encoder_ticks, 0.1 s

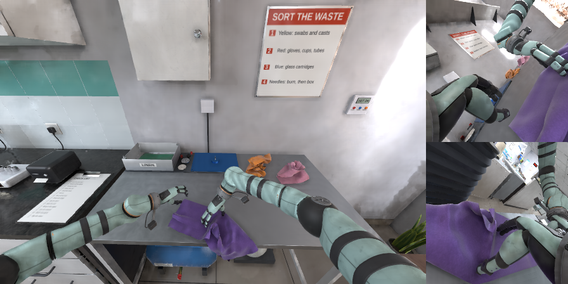R joints 70 20 -73 53 138 -84 -64, 472 5 13, -1 1 -100, -55 84 2, 75, tips 13 -3 105, 18 85 105, 3 85 105. L joints 37 55 -53 93 -49 9 105, 535 150 61, 40 -45 -80, -53 59 -60, 27, tips 13 -20 105, 18 -59 105, 3 -60 105. Torso joints 332. Base. Head 1 27. Camera 109 4 598, 87 2 -50, 2 -100 0
2847,2275,1218,2651,3621,1090,1321,75,13,-3,105,18,85,105,3,85,105,2471,2674,1440,3104,1490,2153,3242,27,13,-20,105,18,-59,105,3,-60,105,332,0,0,2048,2064,2357

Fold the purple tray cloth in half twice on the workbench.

2843,2271,1217,2646,3619,1091,1318,73,14,-2,105,18,84,104,3,83,106,2530,2653,1376,3065,1463,2120,3312,27,12,-19,105,18,-59,105,3,-59,106,333,0,0,2048,2065,2357
